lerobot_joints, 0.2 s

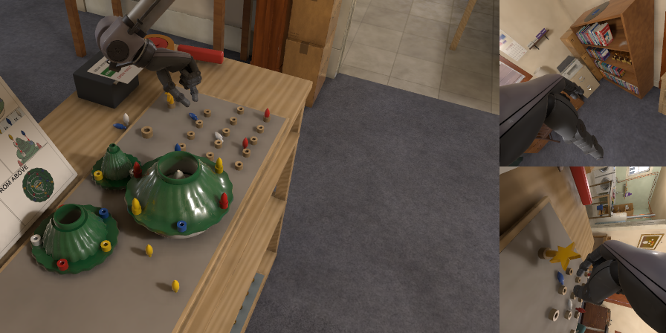R joints -24 45 63 75 -100 135, 25 -511 930, 4 69 -72, -100 3 -3, 8, tips 15 31 124, 22 63 125, 5 44 75, -11 40 66, -27 38 59. L joints -5 128 127 86 -36 55, 488 386 1466, 0 0 -100, -100 0 0, 96, tips 15 12 123, 26 -105 124, 5 -106 125, -16 -106 122, -40 -102 103. Torso joints 802. Base. Camera 702 97 1614, -60 -38 -71, -59 81 7
{"right_j1.pos": -24.2, "right_j2.pos": 45.4, "right_j3.pos": 62.6, "right_j4.pos": 75.4, "right_j5.pos": -100.2, "right_j6.pos": 135.2, "right_grip.pos": 8, "right_thumb_x.pos": 14.7, "right_thumb_y.pos": 30.8, "right_thumb_z.pos": 123.7, "right_index_x.pos": 21.9, "right_index_y.pos": 62.8, "right_index_z.pos": 125.3, "right_middle_x.pos": 5.0, "right_middle_y.pos": 43.9, "right_middle_z.pos": 74.5, "right_ring_x.pos": -11.3, "right_ring_y.pos": 40.3, "right_ring_z.pos": 66.3, "right_little_x.pos": -27.0, "right_little_y.pos": 37.6, "right_little_z.pos": 59.3, "left_j1.pos": -5.1, "left_j2.pos": 128.4, "left_j3.pos": 127.4, "left_j4.pos": 85.9, "left_j5.pos": -35.7, "left_j6.pos": 54.7, "left_grip.pos": 100, "left_thumb_x.pos": 15.0, "left_thumb_y.pos": 12.0, "left_thumb_z.pos": 123.1, "left_index_x.pos": 25.9, "left_index_y.pos": -105.4, "left_index_z.pos": 124.4, "left_middle_x.pos": 5.0, "left_middle_y.pos": -106.2, "left_middle_z.pos": 125.3, "left_ring_x.pos": -16.1, "left_ring_y.pos": -106.3, "left_ring_z.pos": 121.7, "left_little_x.pos": -39.7, "left_little_y.pos": -102.0, "left_little_z.pos": 103.2, "t1.pos": 802.3, "forward.pos": 0.0, "left.pos": 0.0, "turn_left.pos": 0.0}

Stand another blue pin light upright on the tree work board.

{"right_j1.pos": -21.1, "right_j2.pos": 43.1, "right_j3.pos": 59.0, "right_j4.pos": 73.0, "right_j5.pos": -101.0, "right_j6.pos": 148.7, "right_grip.pos": 8, "right_thumb_x.pos": 14.8, "right_thumb_y.pos": 31.5, "right_thumb_z.pos": 123.8, "right_index_x.pos": 21.7, "right_index_y.pos": 62.9, "right_index_z.pos": 125.3, "right_middle_x.pos": 5.0, "right_middle_y.pos": 43.9, "right_middle_z.pos": 74.6, "right_ring_x.pos": -11.3, "right_ring_y.pos": 40.3, "right_ring_z.pos": 66.4, "right_little_x.pos": -27.0, "right_little_y.pos": 37.5, "right_little_z.pos": 58.6, "left_j1.pos": -5.1, "left_j2.pos": 128.4, "left_j3.pos": 127.3, "left_j4.pos": 86.0, "left_j5.pos": -35.6, "left_j6.pos": 54.6, "left_grip.pos": 100, "left_thumb_x.pos": 15.0, "left_thumb_y.pos": 12.0, "left_thumb_z.pos": 123.1, "left_index_x.pos": 25.9, "left_index_y.pos": -105.4, "left_index_z.pos": 124.4, "left_middle_x.pos": 5.0, "left_middle_y.pos": -106.2, "left_middle_z.pos": 125.3, "left_ring_x.pos": -16.1, "left_ring_y.pos": -106.3, "left_ring_z.pos": 121.7, "left_little_x.pos": -39.7, "left_little_y.pos": -102.0, "left_little_z.pos": 103.2, "t1.pos": 802.3, "forward.pos": -0.2, "left.pos": 0.0, "turn_left.pos": 0.0}
